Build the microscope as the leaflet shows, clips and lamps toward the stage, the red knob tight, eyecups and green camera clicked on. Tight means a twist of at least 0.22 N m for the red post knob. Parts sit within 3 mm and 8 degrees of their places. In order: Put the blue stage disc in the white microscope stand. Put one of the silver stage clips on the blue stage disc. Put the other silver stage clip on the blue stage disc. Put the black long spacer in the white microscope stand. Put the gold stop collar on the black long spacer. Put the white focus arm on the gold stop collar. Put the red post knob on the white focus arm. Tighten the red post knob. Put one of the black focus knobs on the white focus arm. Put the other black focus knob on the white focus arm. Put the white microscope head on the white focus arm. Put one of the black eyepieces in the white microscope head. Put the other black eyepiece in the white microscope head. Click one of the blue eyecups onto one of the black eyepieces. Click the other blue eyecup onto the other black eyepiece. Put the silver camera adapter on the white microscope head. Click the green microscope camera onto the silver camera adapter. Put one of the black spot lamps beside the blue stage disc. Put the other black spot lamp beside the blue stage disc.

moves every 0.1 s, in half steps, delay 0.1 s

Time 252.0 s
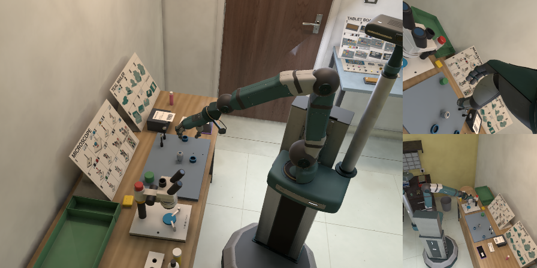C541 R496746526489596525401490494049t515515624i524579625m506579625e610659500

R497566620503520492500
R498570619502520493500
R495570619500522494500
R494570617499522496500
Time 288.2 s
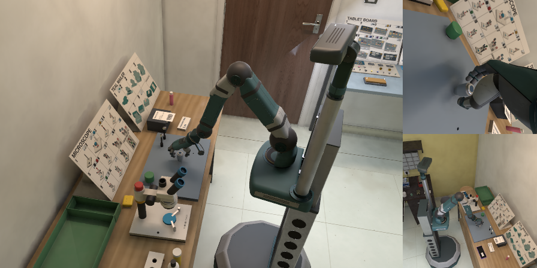C541 R486814564501597526400500505046t515516624i524578625m506578625e544680541

Rt500505500i500495500m500495500
hold
Ri500495500m500495500
Rt500504500i500495500m500495500
Rt500504500i500496500m500495500
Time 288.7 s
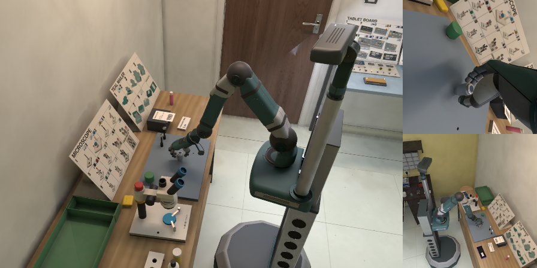C541 R486814564501597526400500505036t515521624i524572625m506572625e544680541

Rt500504500i500496500m500495500
Rt500504500i500496500m500495500
Rt500505500i500496500m500498500
Rt499500500i500495500m500501500
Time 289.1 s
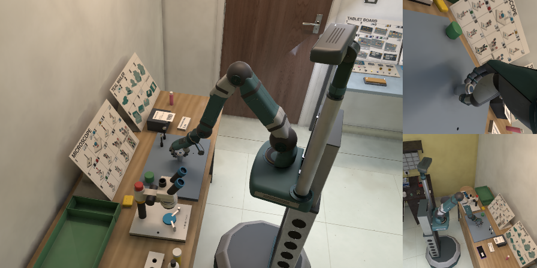C541 R485814564501597526400500505028t516524625i524567625m506567626e544680541

Rt500503499i499499500m500498499
Rt501510498i499497499m500494498
Rt501512497i499497498
Rt501513497i499495498m500494498
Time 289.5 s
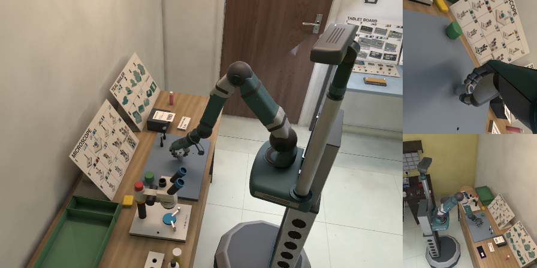C541 R486814564501597526400500505026t515526624i524566625m506567625e544680541

Rt501513497i499494499m500493498
R500490500
R500476500
R501472501
